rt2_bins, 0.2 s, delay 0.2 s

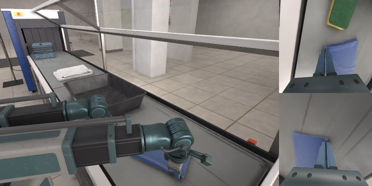R 265 -691 24, 26 -11 -96, -89 36 -28, 3. L 376 -426 25, 26 -11 -96, 89 -36 28, 3. Camera -139 -611 529, 90 13 -42, 13 -99 -1

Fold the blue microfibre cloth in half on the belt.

0 127 128 128 128 128 128 146 128 128 128 128 128 128 145
